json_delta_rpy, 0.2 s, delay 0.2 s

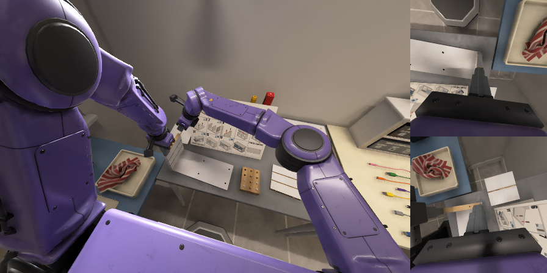R 510 234 212, 4 46 -89, 99 -10 -1, 0. L 392 265 175, 1 0 -100, 11 99 1, 0. Base. Head 14 52. Camera 119 16 699, 60 15 -79, 24 -97 0

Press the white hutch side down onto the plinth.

{"right": {"position": {"x": -1.2, "y": 2.2, "z": -6.1}}}
